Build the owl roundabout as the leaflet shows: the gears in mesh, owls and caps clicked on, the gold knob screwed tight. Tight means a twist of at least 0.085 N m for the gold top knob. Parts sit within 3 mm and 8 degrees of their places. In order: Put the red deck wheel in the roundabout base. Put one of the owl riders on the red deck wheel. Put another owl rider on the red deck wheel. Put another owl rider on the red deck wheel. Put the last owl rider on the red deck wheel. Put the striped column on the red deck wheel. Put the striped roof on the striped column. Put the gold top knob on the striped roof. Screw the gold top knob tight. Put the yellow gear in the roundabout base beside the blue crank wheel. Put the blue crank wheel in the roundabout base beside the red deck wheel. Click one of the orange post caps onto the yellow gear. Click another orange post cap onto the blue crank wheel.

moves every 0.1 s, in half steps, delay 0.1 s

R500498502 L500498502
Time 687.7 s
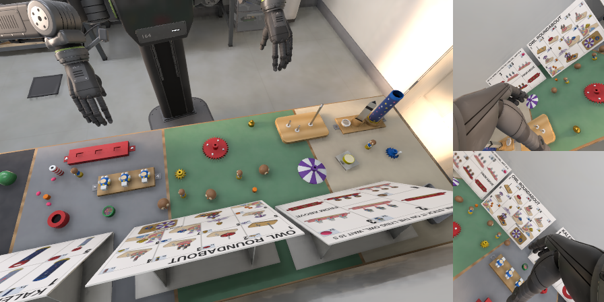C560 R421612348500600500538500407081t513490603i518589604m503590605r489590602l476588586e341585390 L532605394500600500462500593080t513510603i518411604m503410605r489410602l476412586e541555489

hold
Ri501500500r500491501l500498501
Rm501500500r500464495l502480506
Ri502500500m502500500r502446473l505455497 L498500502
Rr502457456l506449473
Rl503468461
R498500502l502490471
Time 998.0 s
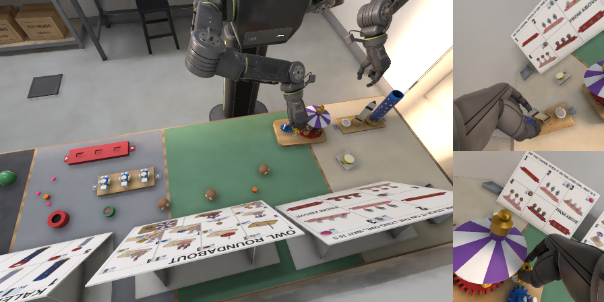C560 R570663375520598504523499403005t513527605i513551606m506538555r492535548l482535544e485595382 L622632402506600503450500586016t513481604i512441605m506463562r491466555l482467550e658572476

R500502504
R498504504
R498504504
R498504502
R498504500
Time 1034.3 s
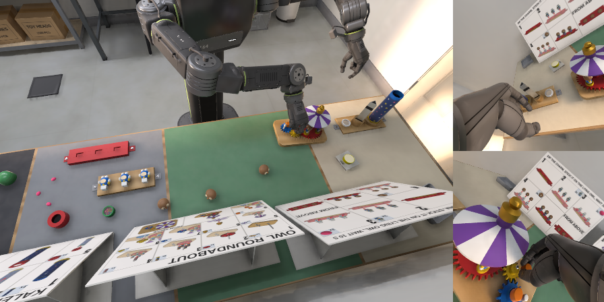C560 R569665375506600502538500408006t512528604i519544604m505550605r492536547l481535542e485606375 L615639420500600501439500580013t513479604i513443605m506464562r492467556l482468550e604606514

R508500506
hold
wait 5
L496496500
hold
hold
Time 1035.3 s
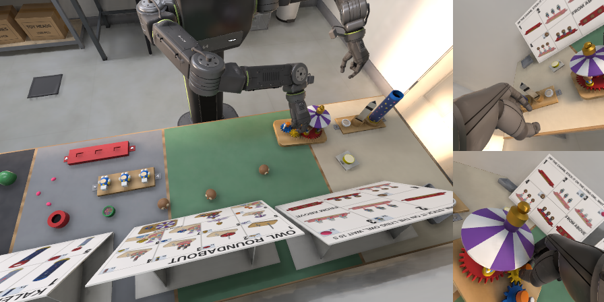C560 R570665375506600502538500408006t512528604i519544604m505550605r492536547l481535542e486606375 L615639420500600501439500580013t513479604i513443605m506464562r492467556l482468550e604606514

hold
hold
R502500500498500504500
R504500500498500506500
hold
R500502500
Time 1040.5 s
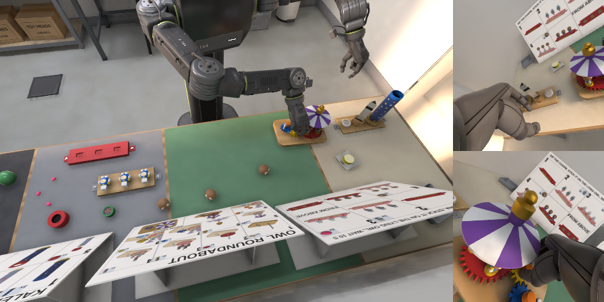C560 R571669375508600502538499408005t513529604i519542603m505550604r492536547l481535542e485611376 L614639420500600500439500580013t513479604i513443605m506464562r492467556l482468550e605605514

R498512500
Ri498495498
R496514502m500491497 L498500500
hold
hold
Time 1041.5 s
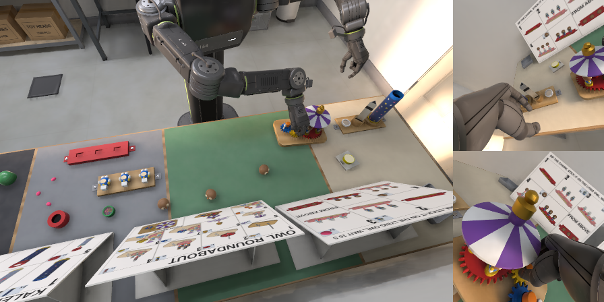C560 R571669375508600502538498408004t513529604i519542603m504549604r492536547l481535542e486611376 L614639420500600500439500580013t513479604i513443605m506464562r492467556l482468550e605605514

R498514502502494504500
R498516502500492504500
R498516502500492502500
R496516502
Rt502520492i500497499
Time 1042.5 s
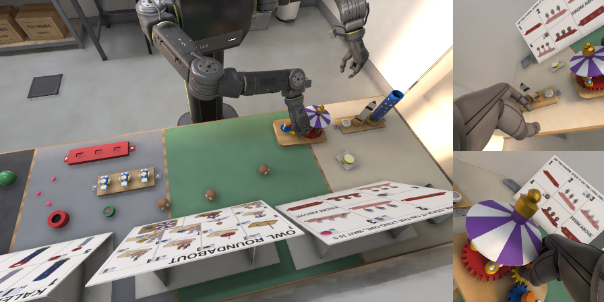C560 R571669375507600501543498410003t516530604i519543603m504548602r492536547l481535542e485611376 L614639420500600500439500580013t513479604i513443605m506464562r492467556l482468550e605605514

R498504502
R496502502t499514495i499497499m500494499
R496502502t500505498i500499499m500498499
Rt500499500i500501500m500500499
Rt500498500i500501500m500501499
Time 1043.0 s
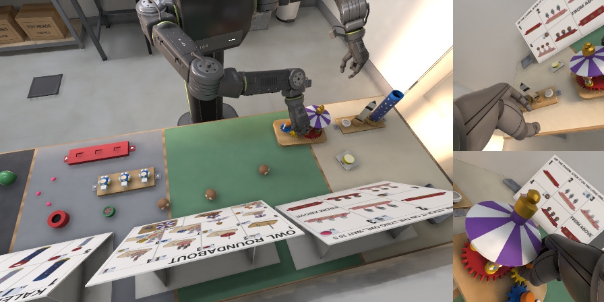C560 R571669375506600502543499410003t516530604i519543604m504549603r492536547l481535542e485611375 L614639420500600501439500580013t513479604i513443605m506464562r492467556l482468550e605605514

Rt500498500i500502500m500501500
Rt500498500i500503500m500502500
Rt499494500i501508500m500507501r500500501l500500501
Rt498494500i500511501m501510502r500498503l501498502
R498500502t497496500m501511503r500498505l500499503
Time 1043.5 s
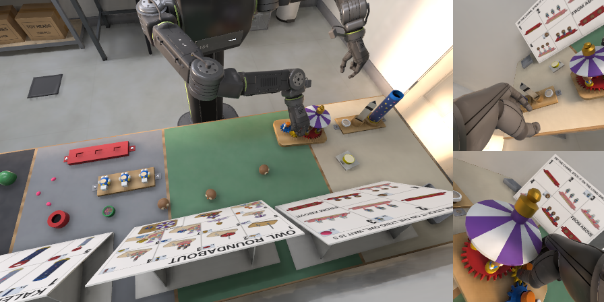C560 R571669375506600502543499410014t516524604i520549604m504553603r492536548l481535543e485611375 L614639420500600501439500580013t513479604i513443605m506464562r492467556l482468550e605605514

Ri500505501m501504502r500499503l501498503
Ri500502501m501498501r500500502l501499504
R496494500500502502500r500500502l501500503
R496490500500506502500
R494486500500508504500r500500502l500500502
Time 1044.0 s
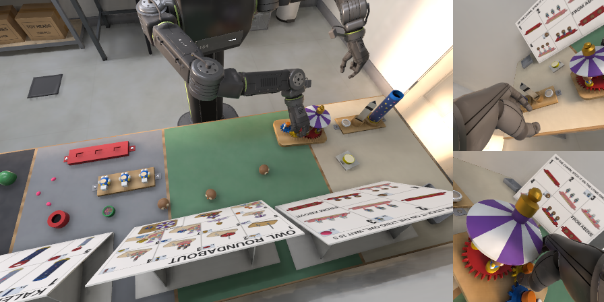C560 R571669375506600502543499410023t513522604i520557605m505558605r492534552l482532548e485611375 L614639420500600501439500580013t513479604i513443605m506464562r492467556l482468550e605605514

R494486500500508504500r500500502
hold
hold
Rr500500501
hold
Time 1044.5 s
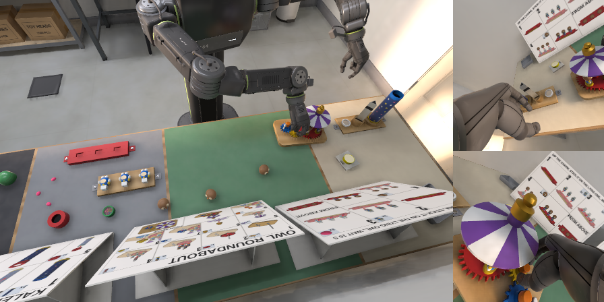C560 R570667375504600502539500408023t513522604i520557605m505557605r492534555l482532550e486610376 L614639420500600501439500580013t513479604i513443605m506464562r492467556l482468550e605605514

R498498500
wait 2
R496498500
Rt499502500i500498500m500498500
Rt499504500i500495500m500495500
R496498500
Rt500503500i500495500m500495500e498508500
Rt500503500i500495500m500495500
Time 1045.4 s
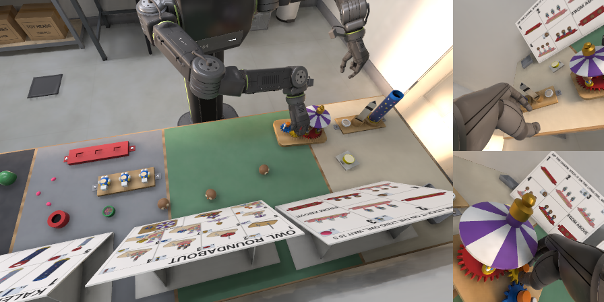C560 R570667375504600502539500408014t512525604i520552605m505552605r492534555l482532550e486610376 L614639420500600501439500580013t513479604i513443605m506464562r492467556l482468550e604605514

Rt500503500i500495500m500495500
Rt500499500i500495500m500495500
Rt501504499i499498499m500499499
R498498502t501511497i499496498m500496498r500500498l500501499
Rt502518494i498493497m499494496l501500498
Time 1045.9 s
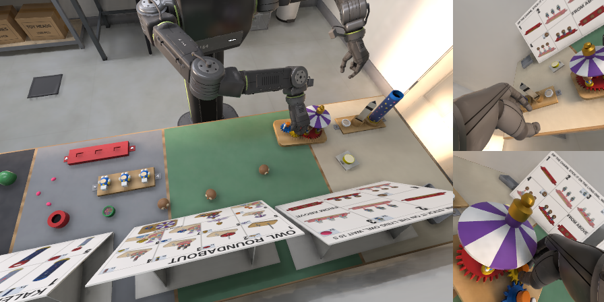C560 R570667374504600502539501408010t513526604i520549605m505549605r492534555l482533549e486610376 L614639420500600501439500580013t513479604i513443605m506464562r492467556l482468550e605605514

Rt502518494i498492497m499493496r500500497
Ri498491496m500492496l501500498
Ri498490496r500500498l500500498
Rm500492497r500500498l500500498
Rr500500498l500500498
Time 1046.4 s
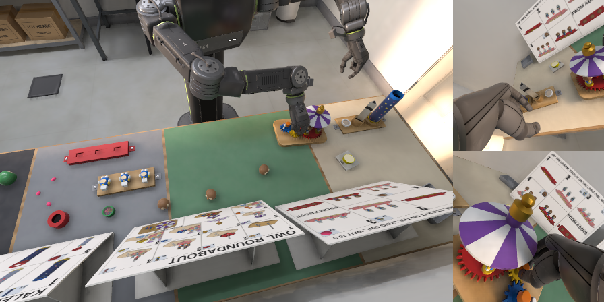C560 R570667375504600502539500408008t513528604i520549605m505548605r492534551l482533546e486610376 L614639420500600501439500580013t513479604i513443605m506464562r492467556l482468550e605605514

hold
Rt501516494r500500498l500501498
hold
R498500500
Rt500516494r500501499l500501499
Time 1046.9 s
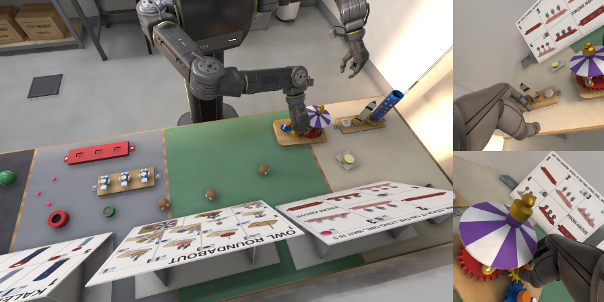C560 R570667375504600502539500408007t513528604i520549605m505548605r492534549l482534544e486610376 L614639420500600501439500580013t513479604i513443605m506464562r492467556l482468550e605605514

R498502500
R498504500
Rr499501499l500501499
R498504500
R498504500
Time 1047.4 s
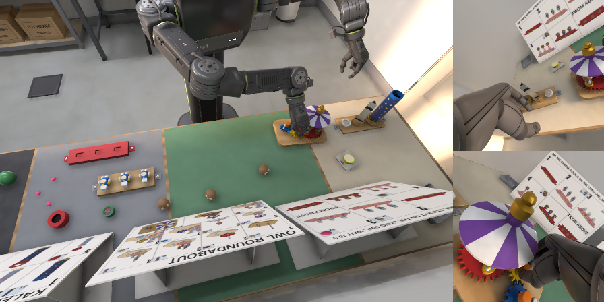C560 R570668375504600502539500408007t513528604i520548605m505548605r491535548l482535543e486611376 L614639420500600500439500580013t513479604i513443605m506464562r492467556l482468550e605605514

R498506500
hold
R496508500
hold
R498510500
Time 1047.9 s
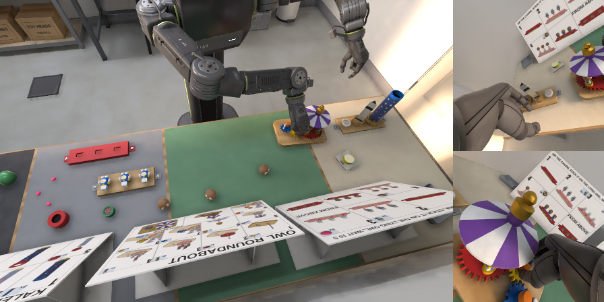C560 R570668375504600502539500408007t513528604i520548605m505548605r491535547l482535543e486611376 L614639420500600500439500580013t513479604i513443605m506464562r492467556l482468550e605605514

hold
hold
Rt500516494i499492497r500501499
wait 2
R498504500
R498502500
R498500500
R498498500
R498496500
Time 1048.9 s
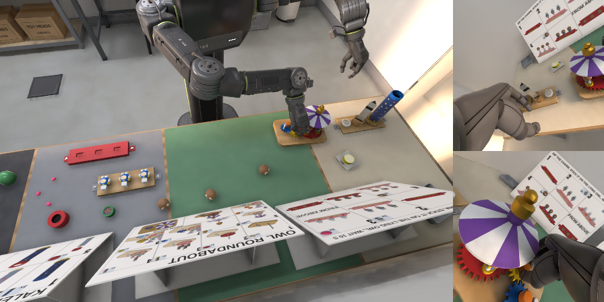C560 R570668374504600502539500408007t512528604i520547605m505548605r491536547l482535542e486611376 L614639420500600501439500580013t513479604i513443605m506464562r492467556l482468550e605605514

hold
R498496502
R498494502
hold
hold
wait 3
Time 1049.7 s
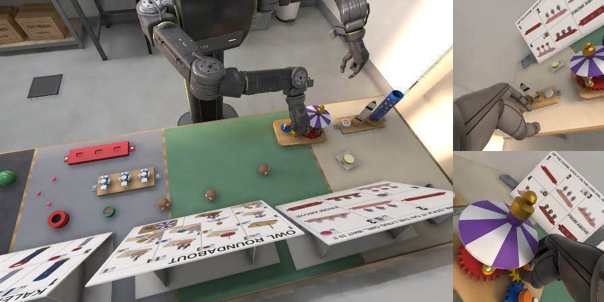C560 R570668374504600502539500408007t512528604i520547605m505548605r491536547l482535542e486611376 L614639420500600501439500580013t513479604i513443605m506464562r492467556l482468550e604605514

hold
hold
R496494502
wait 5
R496498502
hold
Rt501512496i498494498m500494497
Rt500504499i499498499m500498499
Rt500499500i500501500m500501500
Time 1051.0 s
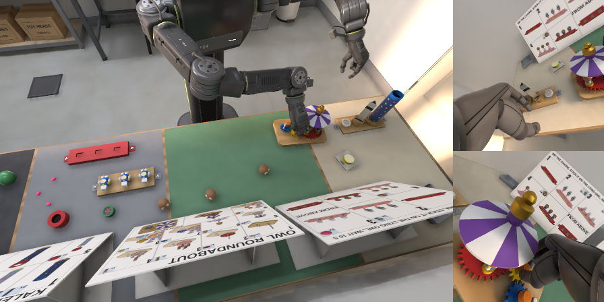C560 R570668375504600502539500408008t512527604i520548605m505548605r491536547l482535542e486611376 L614639420500600501439500580013t513479604i513443605m506464562r492467556l482468550e604605514

Rt500499500m500501500
R498498500t500499500i500502500m500502500
Rt500498500i500502500m500502500
Rt500495500i500506500m500507500r500499501l500499501
Rt500495500i500506500l501498502
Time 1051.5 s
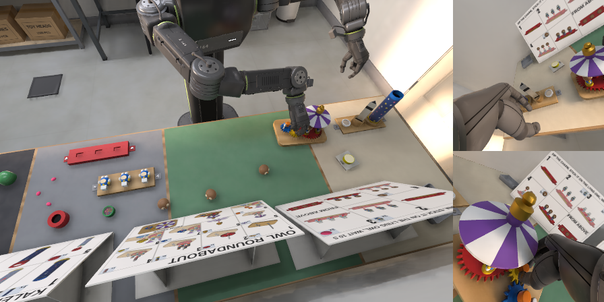C560 R570668375504600502539500408014t512524604i520551605m505551605r491536547l482535542e486610376 L614639420500600501439500580013t513479604i513443605m506464562r492467556l482468550e604605514

Rt500498500r500499505l500499503
Rt501500500r500499504l501499505
hold
R496496502502500498500r500498503l500500503
R496492502502500496500r500499503l500500501
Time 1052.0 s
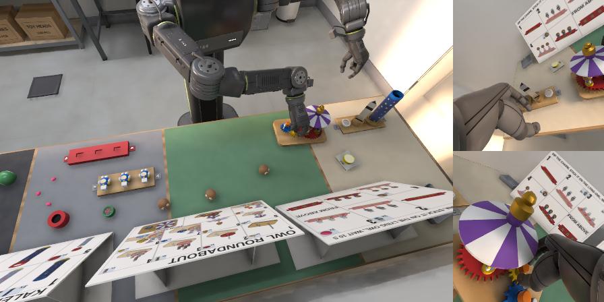C560 R570668375504600502539500408023t513522604i520557605m505557606r491534552l482533548e486611376 L614639420500600501439500580013t513479604i513443605m506464562r492467556l482468550e605605514

R496486500502502494500r500500502l500500501
R496482500502502492500r500500501l500500501
R492476496502502492500r500501501
R486472494502502490500
R474466488502502492500
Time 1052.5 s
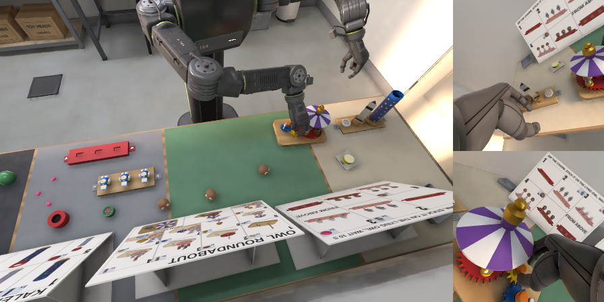C560 R569664374509600504538500407022t513522604i520557605m505557606r492534555l482533549e483609374 L614639420500600501439500580013t513479604i513443605m506464562r492467556l482468550e605605514

R462464480504500492500r500500501e456470471
R448462473504500494500e448452467
R440460467502500494500e444432469
R432460461502504496500e440418473
R425462457500506500500t500497500i500503500m500503500e440416479
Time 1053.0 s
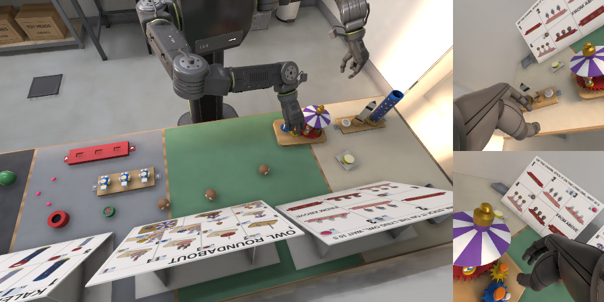C560 R560657369514599505537499407022t513522604i520557605m505557606r492534556l482533549e473600368 L614639420500600501439500580013t513479604i513443605m506464562r492467556l482468550e604605514

R421464453500508502500t500491500i500509500m500509500e438424483
R417466453500510504500t500487500i500513500m500513500e436430487
R415466451500510504500e432430491
R413466451500510504500e436426499
R415464451500510504500e434438499
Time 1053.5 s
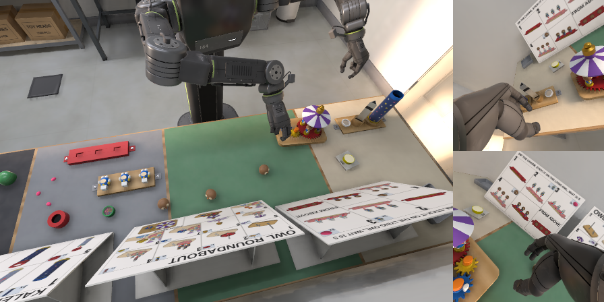C560 R545651360513599504532499405048t513509604i520570605m505570606r492534556l482533549e460585365 L614639420500600500439500580013t513479604i513443605m506464562r492467556l482468550e604605514

R417464451500510504500e432452499
R423464453500510504500e434470497
R431468457500508502500e438476499
R444476465500508502500e450486499
R458482473
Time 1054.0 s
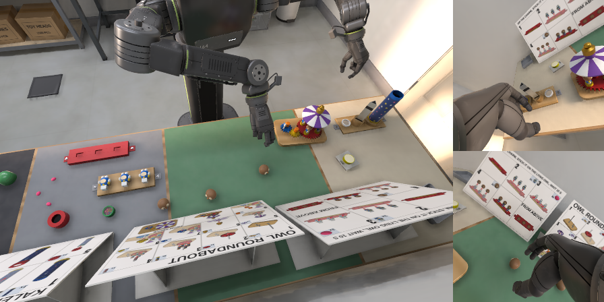C560 R532645351512599503526500404049t513508604i520570605m505570606r492534556l482533549e449579365 L614639420500600501439500580013t513479604i513443605m506464562r492467556l482468550e604605514

R472488484
hold
hold
hold
R498500500
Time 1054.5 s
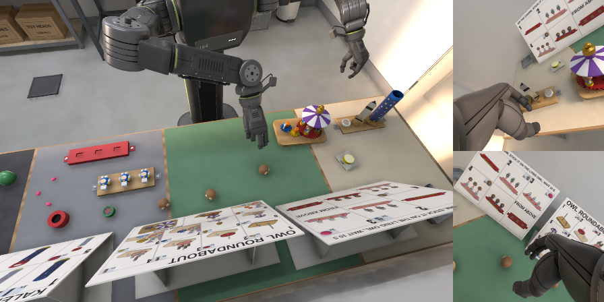C560 R528643348511599503525500403049t513508604i520570605m505570606r492534556l482533549e444577364 L614639420500600501439500580013t513479604i513443605m506464562r492467556l482468550e604605514

hold
hold
hold
hold
hold
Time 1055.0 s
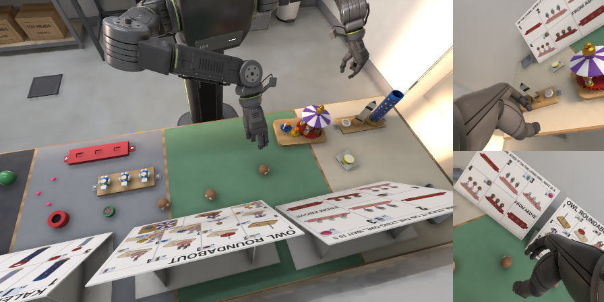C560 R528643348511599503525500403049t513508604i520570605m505570606r492534556l482533549e444578364 L614639420500600501439500580013t513479604i513443605m506464562r492467556l482468550e604605514

hold
hold
hold
hold
hold
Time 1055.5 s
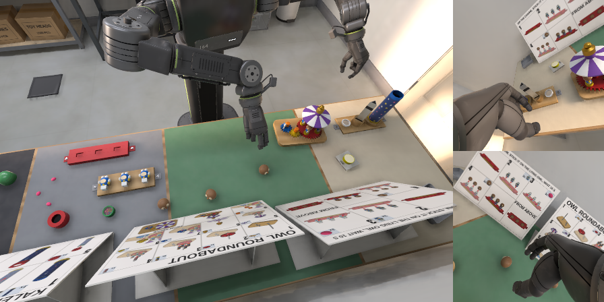C560 R528643348511599503525500403049t513508604i520570605m505570606r492534556l482533549e444578364 L614639420500600501439500580013t513479604i513443605m506464562r492467556l482468550e604605514

done
